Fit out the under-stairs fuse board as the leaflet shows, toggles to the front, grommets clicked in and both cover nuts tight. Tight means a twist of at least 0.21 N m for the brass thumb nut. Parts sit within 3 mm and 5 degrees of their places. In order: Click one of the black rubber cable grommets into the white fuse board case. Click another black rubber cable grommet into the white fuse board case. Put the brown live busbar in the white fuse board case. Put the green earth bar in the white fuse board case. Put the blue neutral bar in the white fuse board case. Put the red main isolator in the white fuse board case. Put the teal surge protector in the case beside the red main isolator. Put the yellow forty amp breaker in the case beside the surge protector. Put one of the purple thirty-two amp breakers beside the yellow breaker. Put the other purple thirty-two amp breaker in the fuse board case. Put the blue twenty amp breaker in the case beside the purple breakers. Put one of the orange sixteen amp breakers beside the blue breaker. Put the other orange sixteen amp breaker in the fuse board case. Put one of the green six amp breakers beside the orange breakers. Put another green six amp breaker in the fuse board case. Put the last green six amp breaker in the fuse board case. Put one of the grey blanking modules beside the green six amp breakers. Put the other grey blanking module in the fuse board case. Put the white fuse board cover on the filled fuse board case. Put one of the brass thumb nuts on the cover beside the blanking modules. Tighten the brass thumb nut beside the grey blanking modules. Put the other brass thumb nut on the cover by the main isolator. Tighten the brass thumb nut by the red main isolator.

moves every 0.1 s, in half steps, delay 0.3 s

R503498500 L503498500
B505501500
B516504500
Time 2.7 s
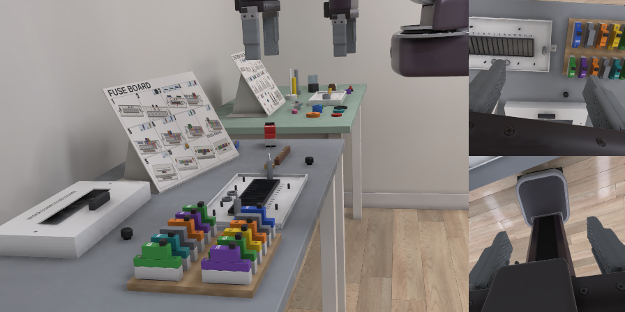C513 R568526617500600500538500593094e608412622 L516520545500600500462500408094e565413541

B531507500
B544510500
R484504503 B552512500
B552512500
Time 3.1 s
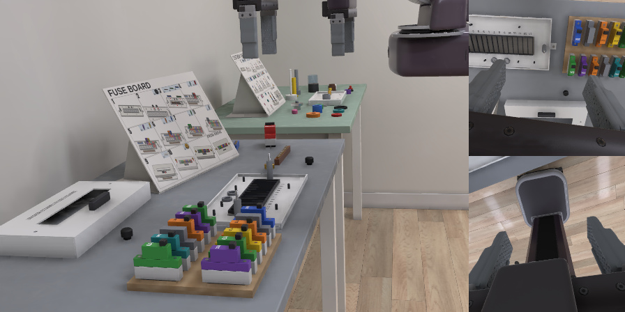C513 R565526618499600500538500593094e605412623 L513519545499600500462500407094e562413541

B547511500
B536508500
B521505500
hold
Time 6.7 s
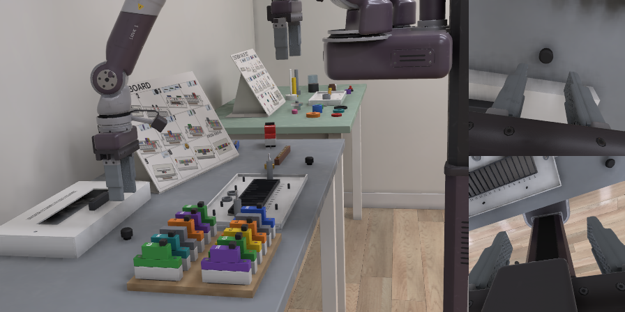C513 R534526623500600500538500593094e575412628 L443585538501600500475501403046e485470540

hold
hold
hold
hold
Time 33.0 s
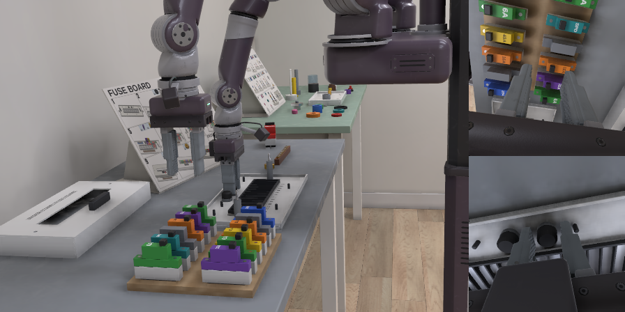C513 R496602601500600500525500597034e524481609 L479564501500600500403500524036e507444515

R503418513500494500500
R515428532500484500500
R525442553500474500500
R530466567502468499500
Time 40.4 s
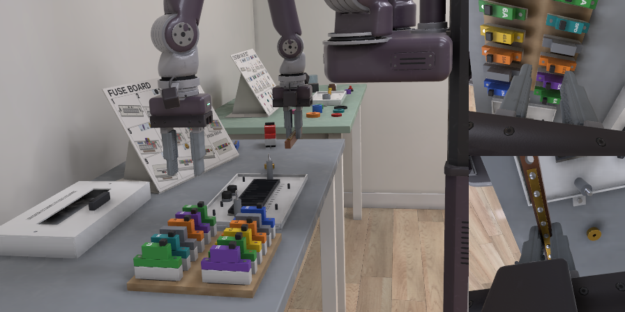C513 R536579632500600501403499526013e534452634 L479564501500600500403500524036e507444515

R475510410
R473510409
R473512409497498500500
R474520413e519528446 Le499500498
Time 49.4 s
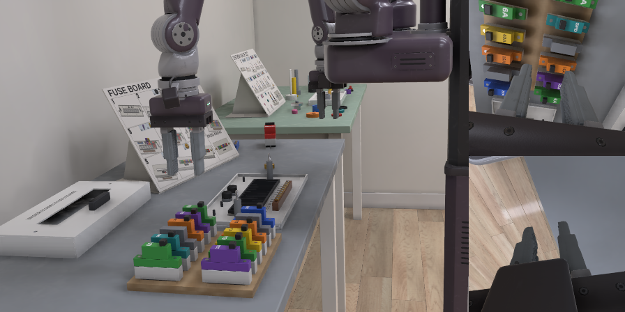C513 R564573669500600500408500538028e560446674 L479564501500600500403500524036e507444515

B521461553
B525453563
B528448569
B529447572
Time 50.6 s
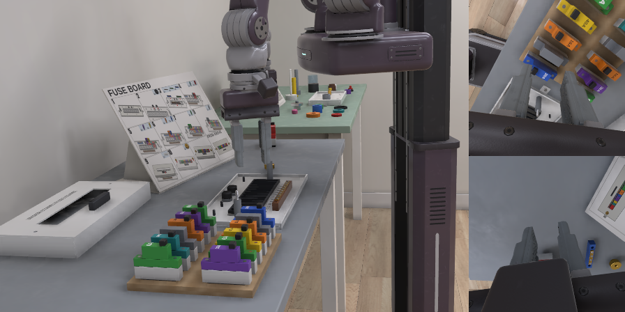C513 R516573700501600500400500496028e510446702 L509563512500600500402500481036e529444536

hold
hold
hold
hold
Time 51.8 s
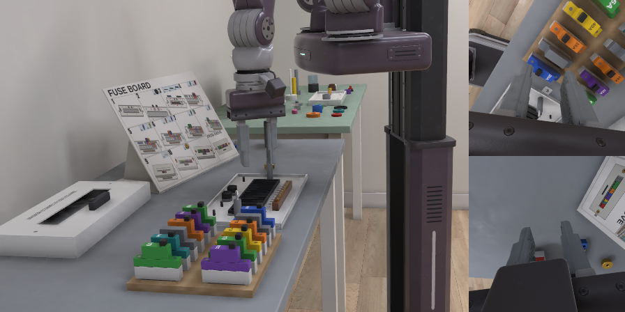C513 R515573701500600500400500495034e510446704 L510564511500600500402500481036e529444536

R488500593e517502559 Le501500502
R483498592
R473500590
R463500585
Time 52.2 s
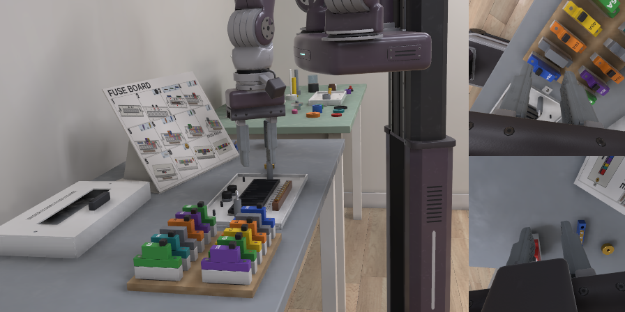C513 R513573717500600499400500495034e516446715 L510564511500600500402500481036e529444536

R451500580
R440502571
R432504559
R424502550
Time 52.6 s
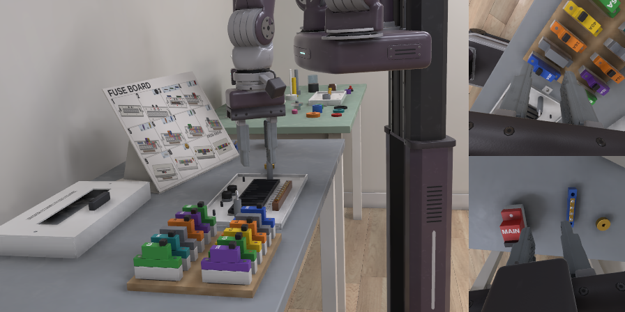C513 R508573735500600499400500495034e518448725 L510564511500600500402500481036e529444536

R421502540
R418504534
R413506528
R411508523
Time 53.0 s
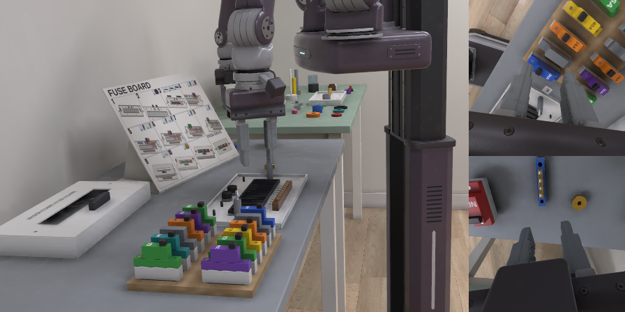C513 R494574749501600499400501495034e514454728 L510564511500600500402500481036e529444536

R411512511
R409516500
R413524492
R422536486
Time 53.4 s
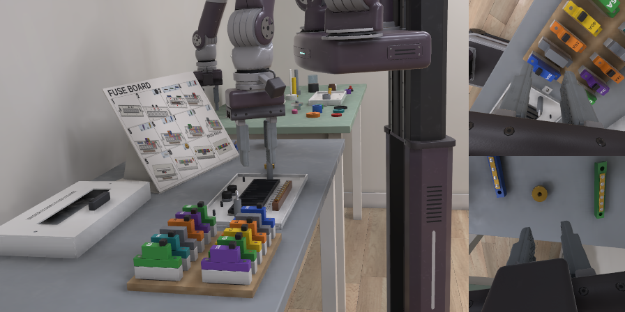C513 R475576755501600500400501495034e506463728 L510564511500600500402500481036e529444536

R447550488
R474560491e482562497 Le501500502
R493550495
R500532497
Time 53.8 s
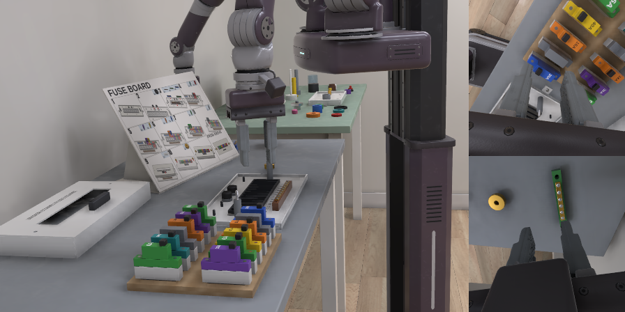C513 R457581754501600500400501495034e498477724 L510564511500600500402500481036e530444536

R502514499
hold
hold
hold
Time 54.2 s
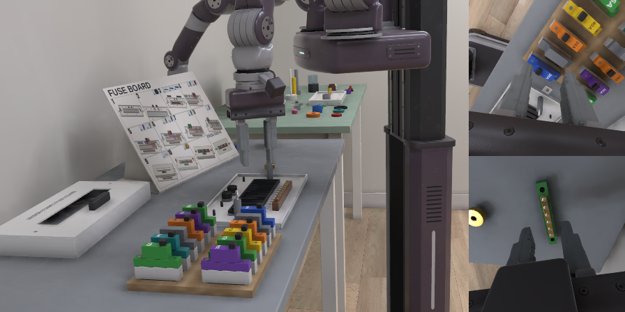C513 R453592753501600500400501495034e495488724 L510564511500600500402500481036e530444536

hold
R500508500
R500518500
R500530500
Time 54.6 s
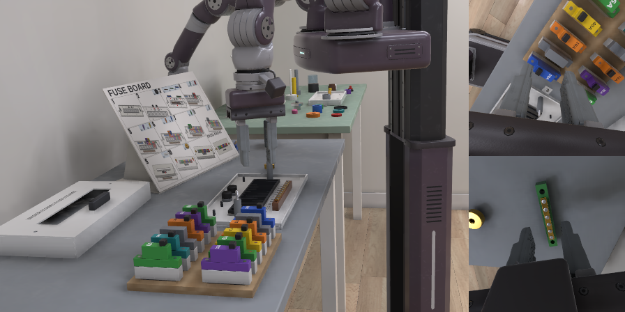C513 R453592753500600500400500495034e495488724 L510564511500600500402500481036e530444536

R500536500
R502538499
R503534500
R503526500
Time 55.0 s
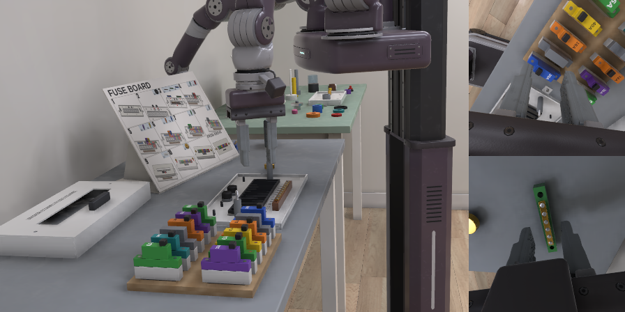C513 R453597753501600500400501495034e495492724 L510564511500600500402500481036e530444536

R502516499
R502508499
hold
hold
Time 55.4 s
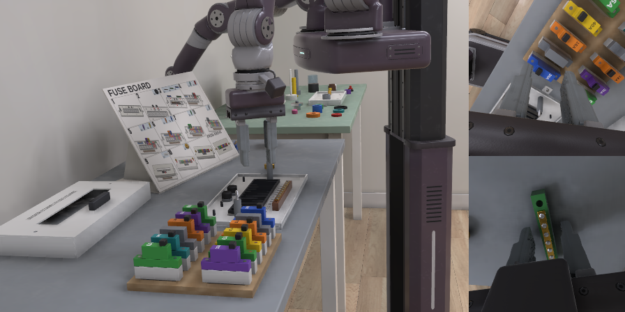C513 R453604753501600500400501495034e496500723 L510564511500600500402500481036e530444536

hold
hold
hold
R502496499
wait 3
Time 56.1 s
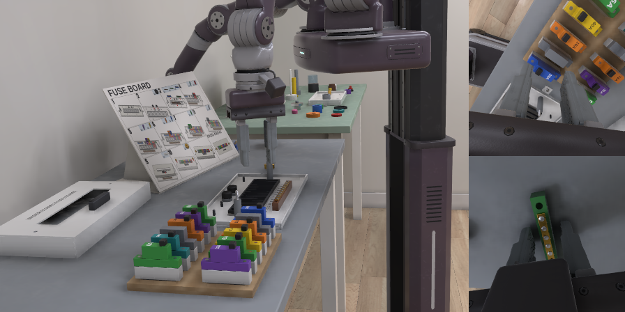C513 R453604753500600500400500495034e496502723 L510564511500600500402500481036e530444536

R503498500500500500466
hold
hold
hold
hold
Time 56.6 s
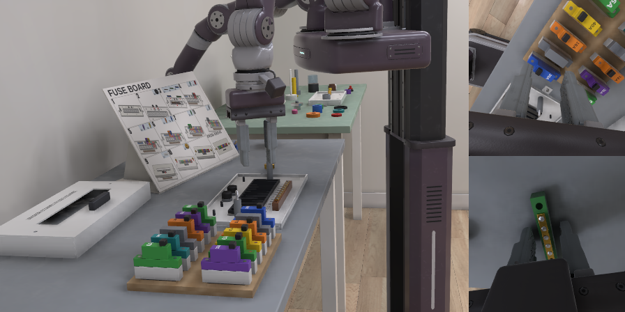C513 R453604753500600500400500495018e496501723 L510564511500600500402500481036e530444536

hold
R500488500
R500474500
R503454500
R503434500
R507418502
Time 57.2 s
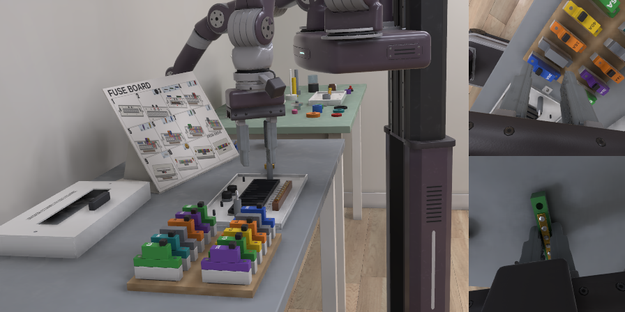C513 R453603753500600500400500495013e496501723 L510564511500600500402500481036e530444536

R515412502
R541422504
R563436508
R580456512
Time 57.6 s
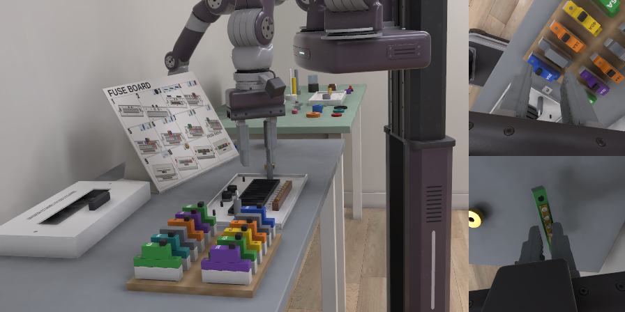C513 R453589753500600500400500495014e495487724 L510564511500600500402500481036e530444536

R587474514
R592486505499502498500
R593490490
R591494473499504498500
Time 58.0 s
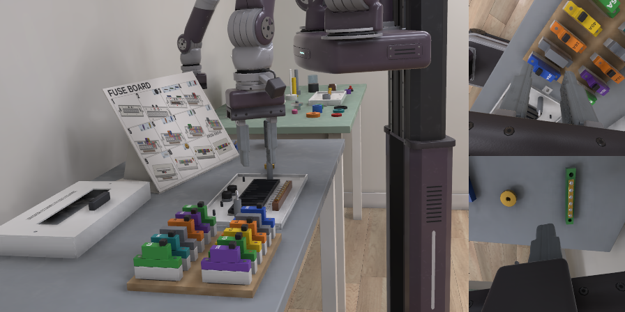C513 R469577755500600500400500495000e503465727 L510564511500600500402500481036e530444536

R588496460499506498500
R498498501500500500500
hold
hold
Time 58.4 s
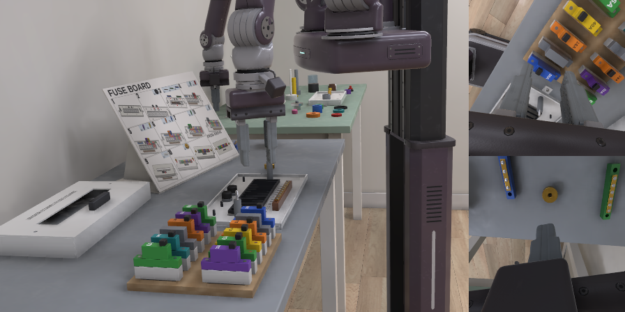C513 R487576751500600500400500498000e510456729 L510564511500600500402500481036e530444536

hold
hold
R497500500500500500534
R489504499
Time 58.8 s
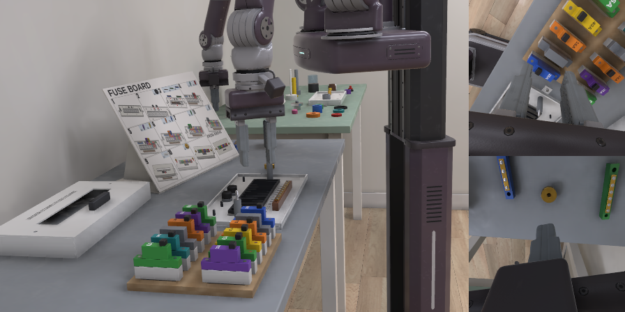C513 R482576753500600500400500497000e508458729 L510564511500600500402500481036e530445536

R472508498500502500500
R460512497500504500500
R450514501501506502500
R446516499501506502500
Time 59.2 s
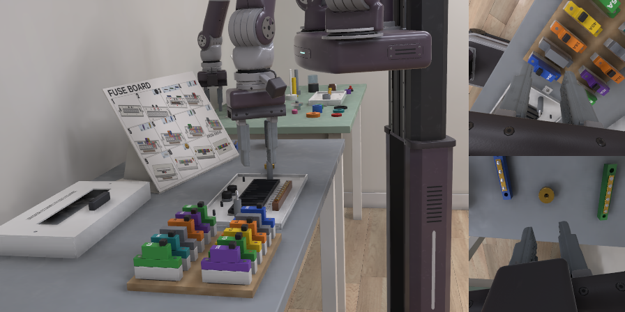C513 R481576753500600500400500497034e508459729 L510564511500600500402500480036e530444536

R445518501501506502500
R443520499500506500500
R443524499498506501500
R446530499
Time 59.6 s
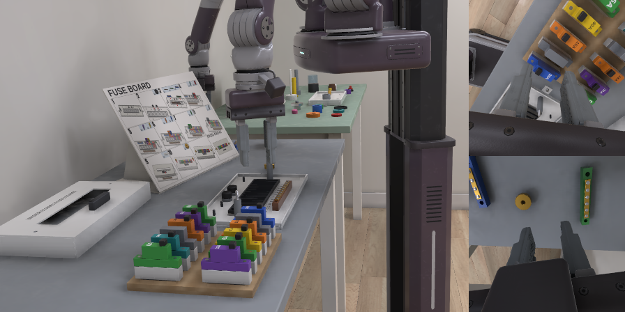C513 R469580753500600500400500501034e503466727 L510564511500600500402500481036e530444536

R456538501501504502500
R466548501501504502500
R482556500
R492558499
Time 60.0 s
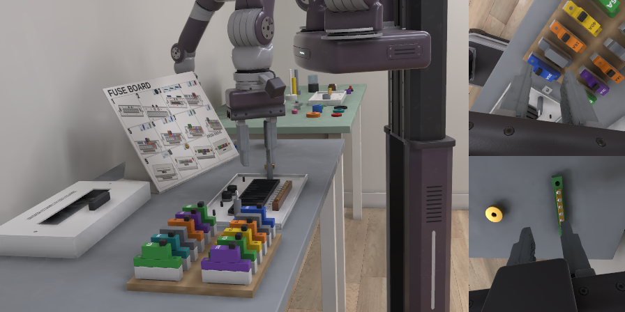C513 R457587753500600500400501505034e497481725 L510564511500600500402500481036e530444536

R499554498
R500548500
R500534500
R503520500
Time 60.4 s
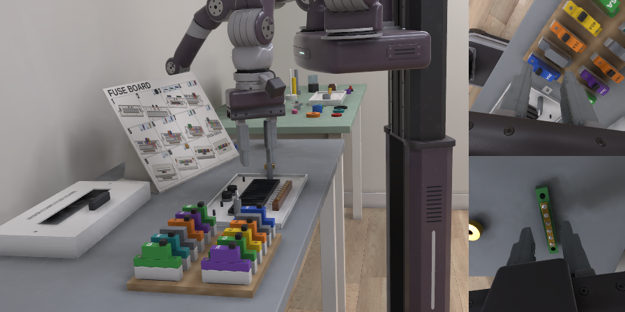C513 R454599753500600500400500506034e496495724 L510564511500600500402500481036e530444536

R503508500
hold
hold
hold
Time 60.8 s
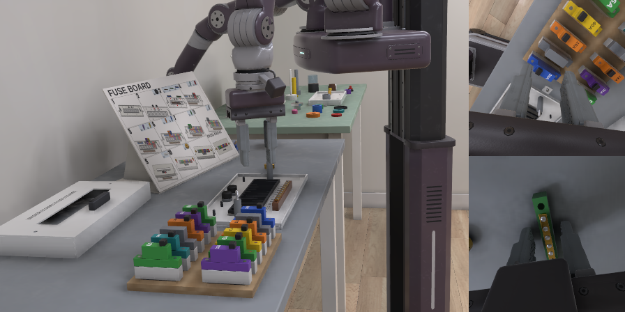C513 R454604753500600500400500506034e497501724 L510564511500600500402500481036e530444536

R500498500500500500466
hold
hold
hold
R503498500
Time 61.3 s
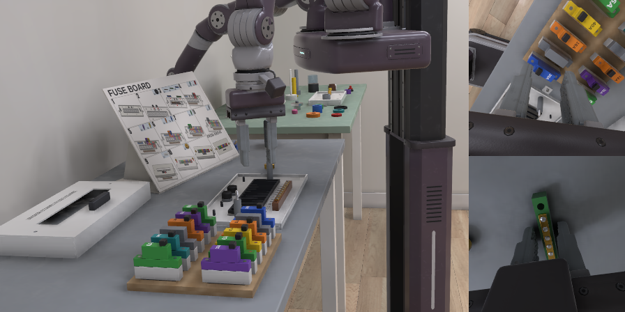C513 R453604753500600500400500506014e497501724 L510564511500600500402500481036e530444536

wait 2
R503496500
R503492500
R501488502
R500486500
R500484500
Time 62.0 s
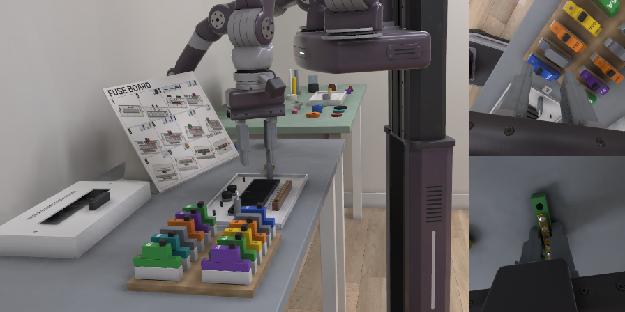C513 R454604753500600500400500506013e497501724 L510564511500600500402500481036e530444536

R502480499
R504476499
R504474499
R503474500
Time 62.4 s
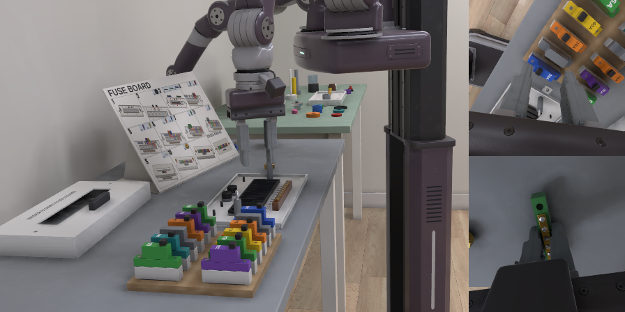C513 R453602754500600500400500506013e496499724 L510564511500600500402500481036e530444536

R502474499
R502476499
R502478499
R503484500
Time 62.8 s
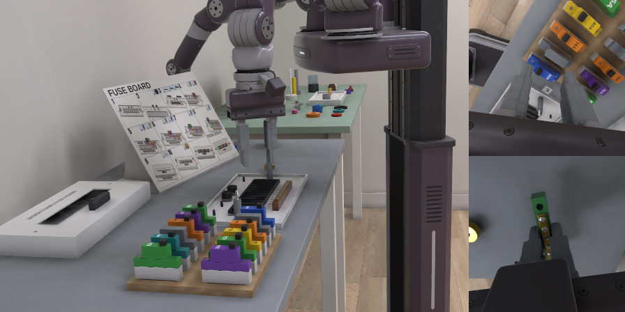C513 R454596753500600500400500506013e496492724 L510564511500600500402500481036e530444536

R501486502
hold
R502496499
hold
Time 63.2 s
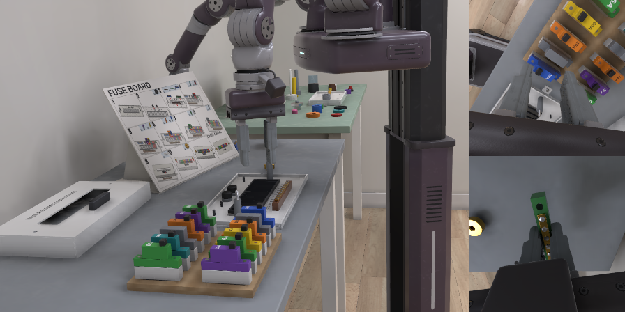C513 R454593753500600500400500506013e496489724 L510564511500600500402500481036e530444536

hold
R506490500
R513482502
R522468504
R534458505
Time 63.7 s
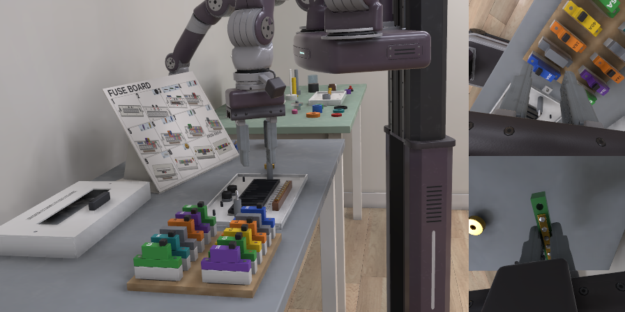C513 R453592753500600500400500506013e496488724 L510564511500600500402500481036e530444536

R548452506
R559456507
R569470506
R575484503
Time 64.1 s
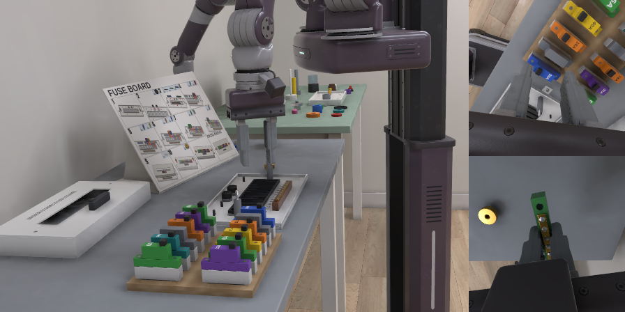C513 R459586754499600500400499506013e497480725 L510564511500600500402500481036e530444536

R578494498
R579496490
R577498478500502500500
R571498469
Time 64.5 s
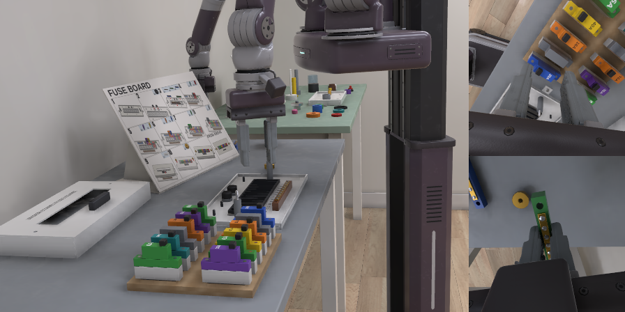C513 R473581755499600500400499506008e503468728 L510564511500600500402500481036e530444536

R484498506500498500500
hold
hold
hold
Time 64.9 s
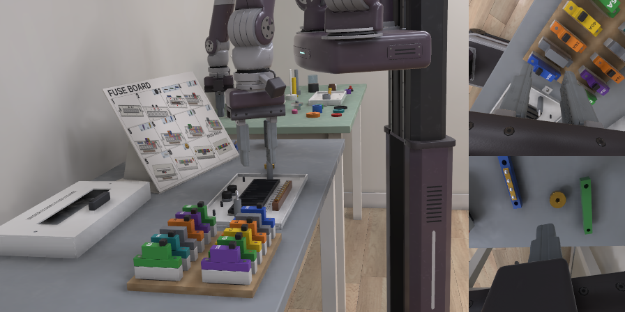C513 R484580752498600500400498506000e508462730 L510564511500600500402500481036e530444536

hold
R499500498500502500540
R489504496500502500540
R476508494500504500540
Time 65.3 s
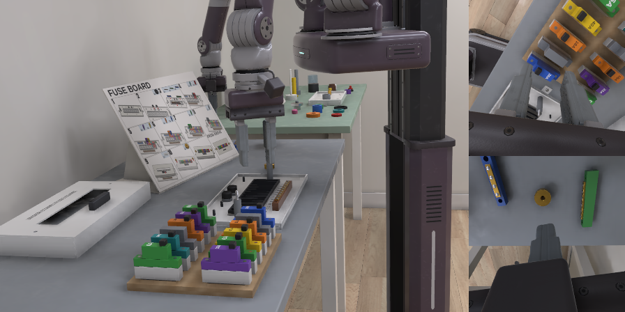C513 R480581754499600500400499506000e507463730 L510564511500600500402500481036e530444536

R464512492500506500512
R455514489500508500500
R451516490500508500500
R450520488501508502500
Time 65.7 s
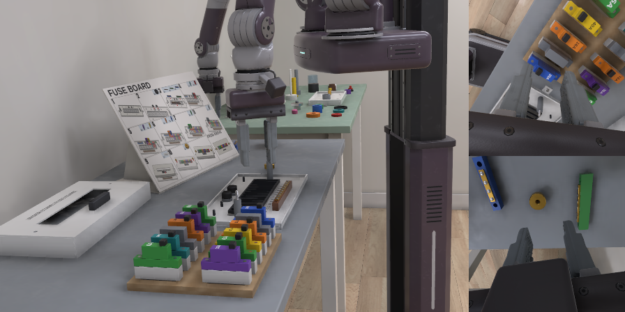C513 R477582753499600500400499508042e506465729 L510564511500600500402500481036e530445536

R451522487500508503500
R460530487500508503500
R471540488500506500500
R485550492
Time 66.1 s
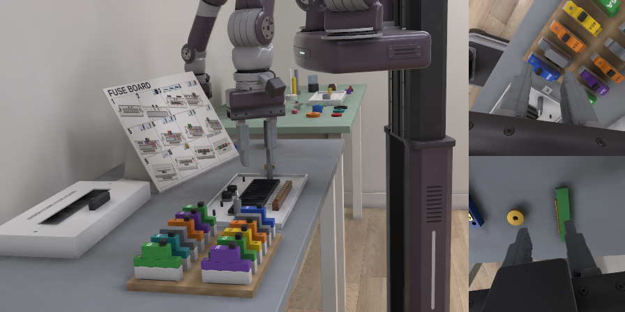C513 R465587750500600500401500515042e499474725 L510564511500600500402500481036e530444536

R495554494
R499552498
R501542502
R501530502
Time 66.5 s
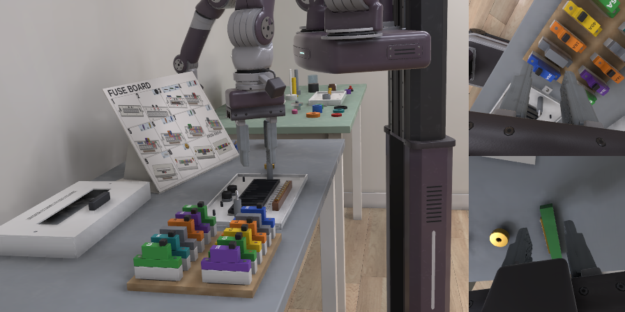C513 R461597748500600500402500517042e496485724 L510564511500600500402500481036e530444536

R501518502
hold
R502502499
hold
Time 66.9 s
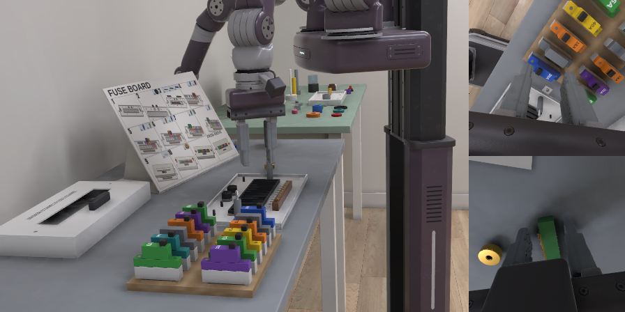C513 R460604749500600500401500517042e497492724 L510564511500600500402500481036e530444536

hold
R503498500500500500460
R503498500500500500460
R503498500500500500462
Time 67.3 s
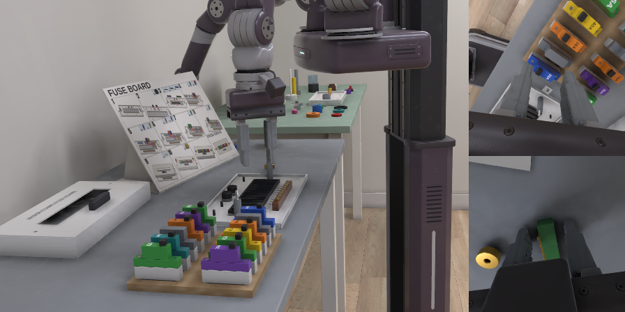C513 R460605749500600500401500517042e497493724 L510564511500600500402500481036e530444536

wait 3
R502496499
R502494499
R502492499
R502490499
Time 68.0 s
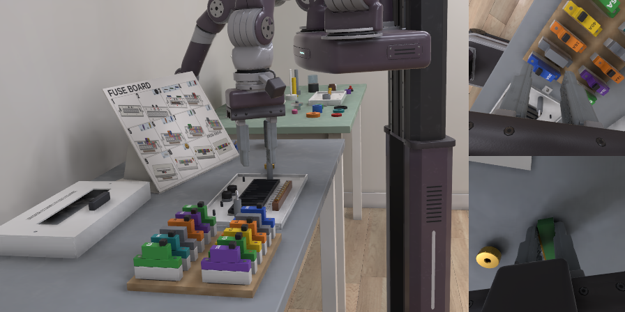C513 R460605749500600500401500517020e497493724 L510564511500600500402500481036e530444536

R502486499
R502484499
R500482500
R501482502
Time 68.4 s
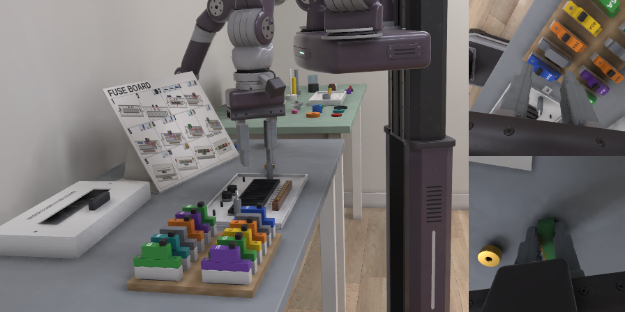C513 R460604748500600500401500517020e496492724 L510564511500600500402500481036e530444536

R504480502
R507482502
R505482503
R505484503
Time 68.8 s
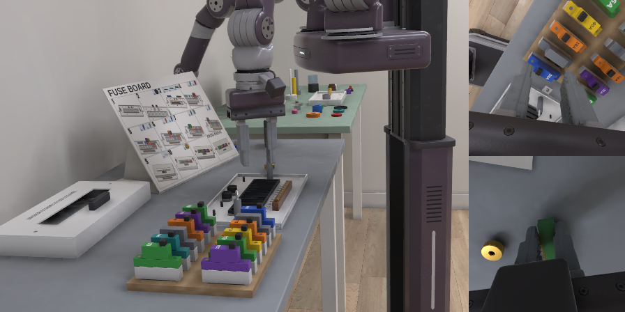C513 R460600748500600500401500517020e496489724 L510564511500600500402500481036e530444536

R505486503
R505486503
R503488503
R503492500
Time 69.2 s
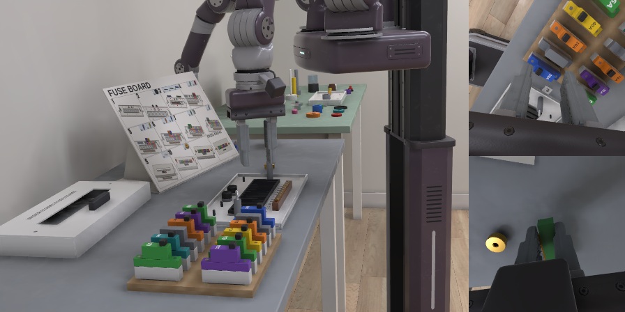C513 R461597749500600500401500517020e497485724 L510564511500600500402500481036e530444536

hold
hold
hold
R503496500501502502500 L501498504
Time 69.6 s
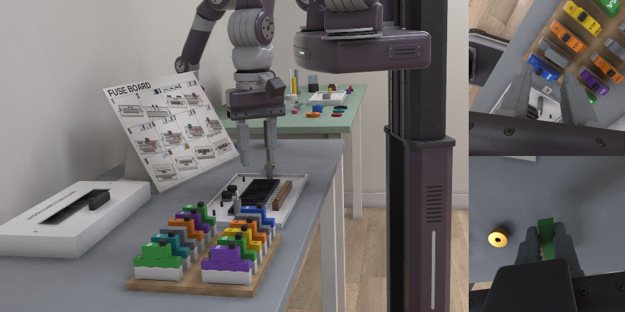C513 R461595749500600500401500517020e497483724 L510564511500600500402500481036e530444536

R503496500501506502500 L502498509500498500500
R504496502498510501500 L505498517502496499500
R508498501498512501500 L503498524504494499500
R513498502500518500500 L501498534504492499500
R513498502500522500500 L501498544504490499500
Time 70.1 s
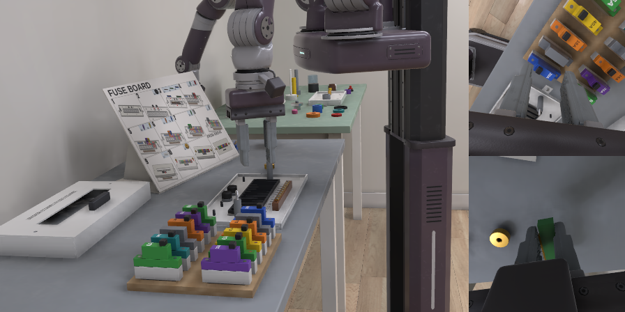C513 R462595749499600500402499520020e497483725 L510564512500600500402500479036e529444537

R515498502500526500500 L502498551506488498500
R517498501500528500500 L503498555507486496500
R517498501500528500500 L503498555506486498500
R517498501499530498500 L502498557506486498500
